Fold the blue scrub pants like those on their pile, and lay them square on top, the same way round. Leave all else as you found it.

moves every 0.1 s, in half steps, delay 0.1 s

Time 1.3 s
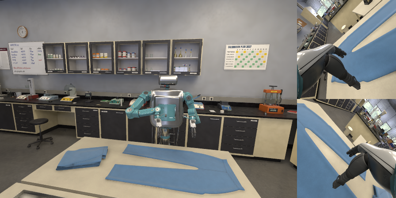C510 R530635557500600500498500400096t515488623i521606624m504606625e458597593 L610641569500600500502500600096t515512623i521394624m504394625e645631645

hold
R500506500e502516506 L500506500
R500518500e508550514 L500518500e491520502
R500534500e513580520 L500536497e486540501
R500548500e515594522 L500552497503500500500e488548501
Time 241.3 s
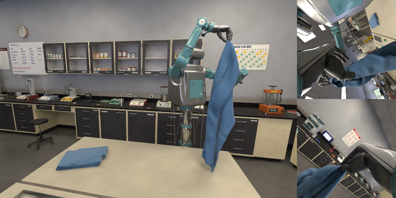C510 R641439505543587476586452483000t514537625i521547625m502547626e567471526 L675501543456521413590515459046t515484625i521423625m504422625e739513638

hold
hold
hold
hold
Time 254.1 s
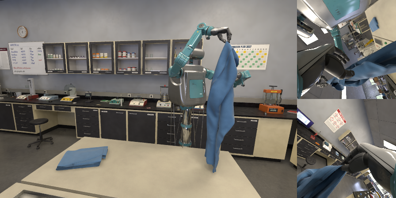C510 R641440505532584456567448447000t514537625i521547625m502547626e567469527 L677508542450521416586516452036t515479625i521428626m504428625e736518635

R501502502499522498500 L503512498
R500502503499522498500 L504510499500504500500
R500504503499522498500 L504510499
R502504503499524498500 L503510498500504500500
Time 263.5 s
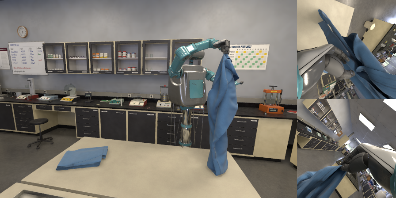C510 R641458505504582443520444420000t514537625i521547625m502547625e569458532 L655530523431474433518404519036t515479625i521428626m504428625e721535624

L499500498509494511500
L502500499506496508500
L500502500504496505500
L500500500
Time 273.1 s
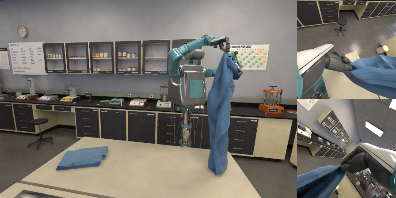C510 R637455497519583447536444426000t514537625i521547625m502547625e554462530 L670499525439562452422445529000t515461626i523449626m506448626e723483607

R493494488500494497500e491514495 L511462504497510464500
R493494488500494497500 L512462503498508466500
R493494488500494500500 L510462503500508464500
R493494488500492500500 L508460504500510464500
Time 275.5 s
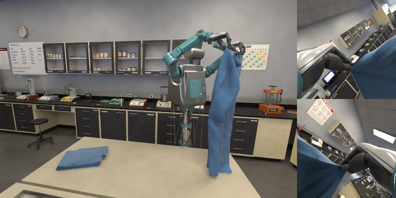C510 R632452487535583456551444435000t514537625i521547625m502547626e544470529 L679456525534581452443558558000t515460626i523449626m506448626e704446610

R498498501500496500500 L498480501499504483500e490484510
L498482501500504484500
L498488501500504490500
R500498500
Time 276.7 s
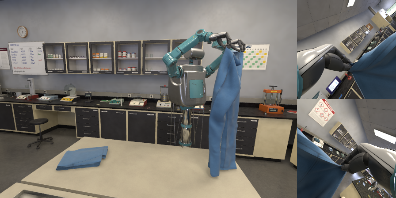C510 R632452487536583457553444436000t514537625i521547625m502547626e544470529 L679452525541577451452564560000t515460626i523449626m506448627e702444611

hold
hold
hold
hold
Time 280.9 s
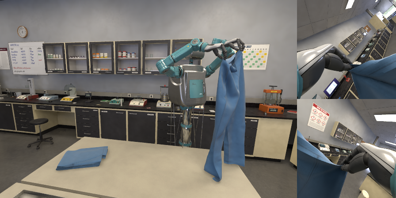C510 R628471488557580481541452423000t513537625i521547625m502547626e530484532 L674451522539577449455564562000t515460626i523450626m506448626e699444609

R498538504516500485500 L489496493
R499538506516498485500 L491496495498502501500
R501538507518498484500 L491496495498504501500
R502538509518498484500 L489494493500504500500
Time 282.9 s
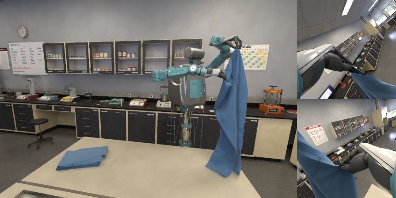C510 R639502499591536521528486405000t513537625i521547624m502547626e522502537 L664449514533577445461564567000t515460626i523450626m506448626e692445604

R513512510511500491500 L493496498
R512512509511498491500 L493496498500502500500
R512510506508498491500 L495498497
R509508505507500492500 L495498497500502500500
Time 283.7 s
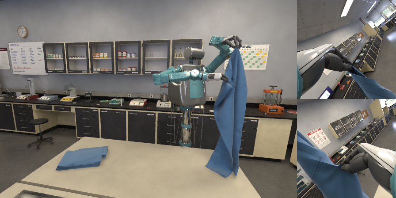C510 R643505502594524526528494404000t513537625i521547624m502547626e524507537 L662448512531577444463564567000t515460626i523450626m506448626e691445604

L501498502
hold
R500502500t505530486i498483491m503491494
Rt504518492i499494496m502500497
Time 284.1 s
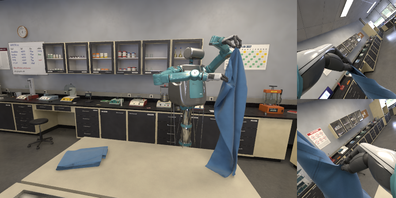C510 R643505502594523526528494404000t513537625i521547624m502547626e524507537 L662448512531577444463564567000t515460626i523450626m506448626e691445604

Rt502496499i500514501m501515500
Rt502481500i500526501m501524500
Rt503478501i500526501m501524500
Ri500519500
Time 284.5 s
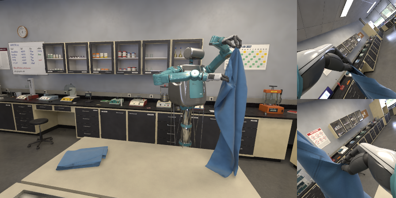C510 R643505502594523526528494404009t514534624i521558625m503559625e524507537 L662448512531577444463564567000t515460626i523450626m506448626e691445604

Rt500493500i500507500 L498498501
Rt500499500
hold
hold
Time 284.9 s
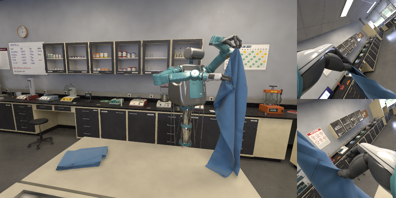C510 R643505502594523526528494404043t515517625i521576626m504575625e524508537 L662448512531577444463564567000t515460626i523450626m506448626e691445604

hold
hold
hold
hold
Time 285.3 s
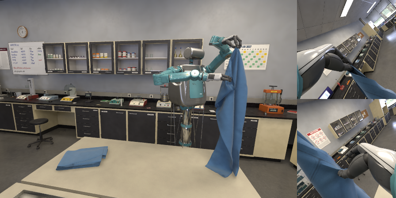C510 R643505502594523526528494404043t515518625i521576626m504576625e524508537 L662448512531577444463564567000t515460626i523450626m506448626e691445604

R497500500
R489500496502500499500
R479500493502500496500
R474502493503498495500
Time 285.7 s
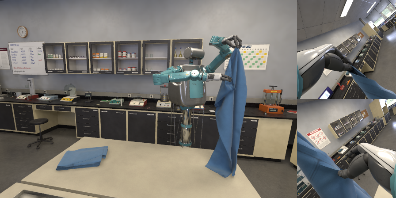C510 R642505502594523526528495404043t515518625i521576626m504576625e523507537 L662448512531577444463564567000t515460626i523450626m506448626e691445604

R473506491503498495500
R473506491503498495500
R474510493505498493500
R482510496504496492500e488460504 Le500500500
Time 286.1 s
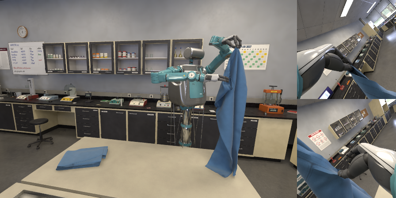C510 R637506500594519527529496404043t515518625i521575626m504576625e519504540 L662448512531577444463564567000t515460626i523450626m506448626e691445604

R482512494502498493500e493446501 Le500502500
R479518489504500492500e493456501
R481530492507500492500
R486538496505498493500
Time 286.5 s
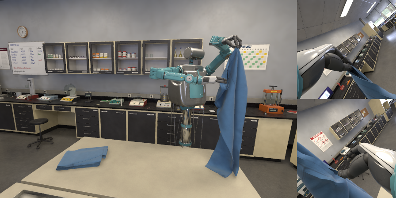C510 R633508498595512529530497405043t515518625i521575626m504576625e517495540 L662448512531577444463564567000t515460626i523450626m506448626e691445604

R490542497505498493500
R494540499505498493500
R497536500503498495500
R498522501
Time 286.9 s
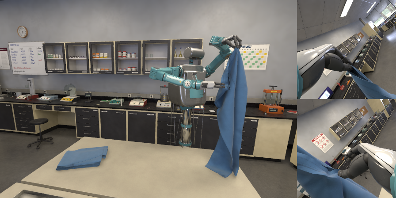C510 R630517497595506531531499405043t515518625i521575626m504576625e518497539 L662448512531577444463564567000t515460626i523450626m506448626e691445604

hold
hold
hold
hold
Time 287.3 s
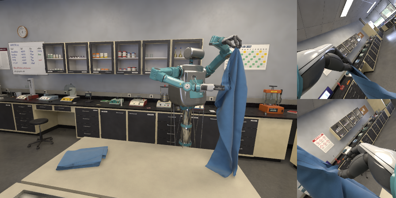C510 R630519497595505531531499405043t515518625i521575626m504576625e518497539 L662448512531577444463564567000t515460626i523450626m506448626e691445604

hold
hold
hold
hold
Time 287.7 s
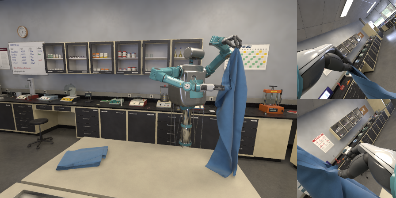C510 R630519497595505531531499405043t515518625i521575626m504576625e518497539 L662448512531577444463564567000t515460626i523450626m506448626e691445604

hold
hold
hold
hold
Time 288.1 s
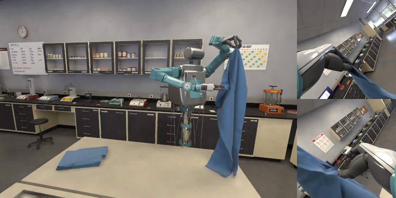C510 R630519497595505531531499405043t515518625i521575626m504576625e518497539 L662448512531577444463564567000t515460626i523450626m506448626e691445604

hold
R500500500
hold
hold
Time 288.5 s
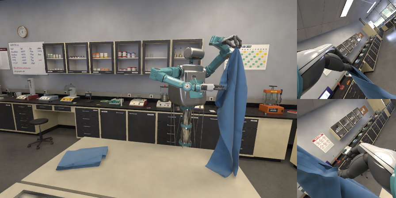C510 R630519497595505531531499405043t515518625i521575626m504576625e518497539 L662448512531577444463564567000t515460626i523450626m506448626e691445604

hold
hold
hold
hold
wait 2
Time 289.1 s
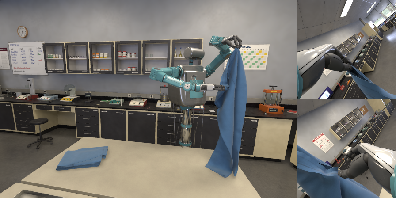C510 R630519497595505531531499405043t515518625i521575626m504576625e518497539 L662448512531577444463564567000t515460626i523450626m506448626e691445604

hold
hold
hold
hold
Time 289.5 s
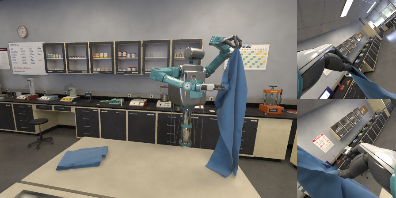C510 R630519497595505531531499405043t515518625i521575626m504576625e518497539 L662448512531577444463564567000t515460626i523450626m506448626e691445604

hold
hold
hold
hold
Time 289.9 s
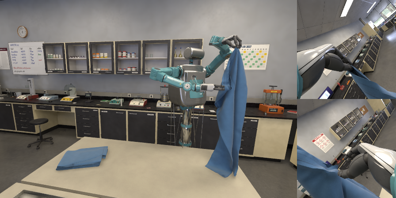C510 R630519497595505531531499405043t515518625i521575626m504576625e518497539 L662448512531577444463564567000t515460626i523450626m506448626e691445604

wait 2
L501498502500506500500
L501498502500512500500
L501498502500518500500
L502498503500520500500
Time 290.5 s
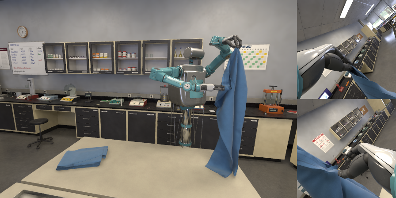C510 R630519497595505531531499405043t515518625i521575626m504576625e518497539 L662448512528577443467564569000t515460626i523450626m506448626e695446605

L502498503500522500500
L502498503500524500500
L501498502500526500500
L501498502498526501500e535510516
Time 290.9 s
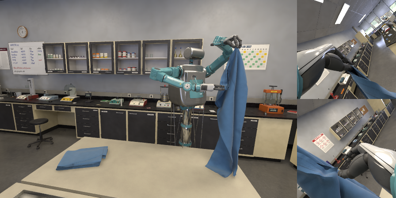C510 R630519497595505531531499405043t515518625i521575626m504576625e518497539 L662448512518577439479564574000t515460626i523450626m506448626e703449607

L503498500498524501500
L504498502500522500500
L501498502500520500500
L501498502500516500500
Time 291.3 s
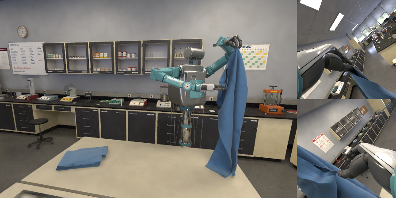C510 R630519497595505531531499405043t515518625i521575626m504576625e518498539 L663448512508577436491564576000t516460626i523450626m506448626e709451609

hold
hold
hold
hold
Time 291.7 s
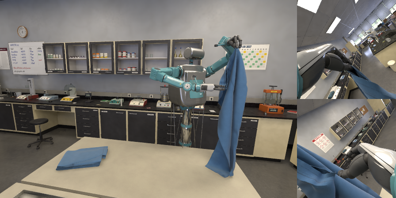C510 R630519497595505531531499405043t515518625i521575626m504576625e518498539 L662448512504577436495564577000t516460626i523450626m506448626e710452610

R502500493500502503500
R505502478496506508500
R510506461491510515500
R515508445487512523500
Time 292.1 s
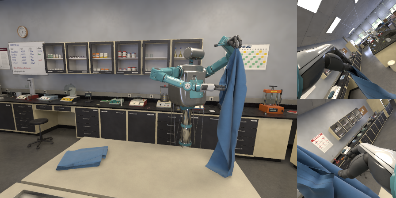C510 R631519495595508529529499404043t515518625i521575626m504576625e519498539 L662448512504577436495564577000t516460626i523450626m506448626e710452610

R519508434486514531500
R519506427487514536500
R517508431490510539500e540504476 Le501500502
R517504441494504541500e541510478
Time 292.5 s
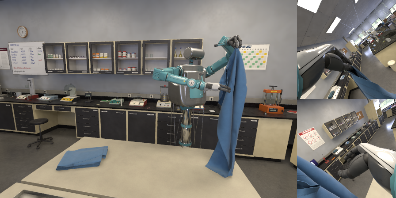C510 R635522480593533517520495402043t515518625i521575626m504576625e527497533 L662448512504577436495564577000t516460626i523450626m506448626e710452610

R516506459501494540500e544512478
R517498476504484538500e551512478
R520494502508472532500e554512478
R520486525509462524500e551506480
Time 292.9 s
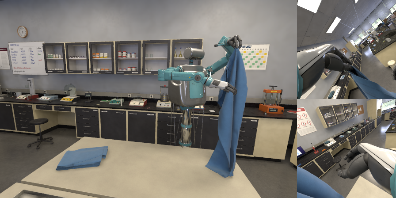C510 R638523473579557525528502404043t515518625i521575626m504576625e537500529 L662448512504577436495564577000t516460626i523450626m506448626e710452610

R519480544510454515500e550510483
R514470553509448505500e546510487
R509466557509446498500e544512491
R502464554507450492500
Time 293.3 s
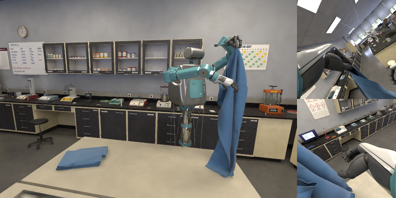C510 R641519483560560552558512420043t515518625i521575626m504576625e547502526 L663448512504577436495564577000t516460626i523450626m506448626e710452610

R499466547504456489500
R497474538501466489500
R497482525501478492500
R497490512501488494500
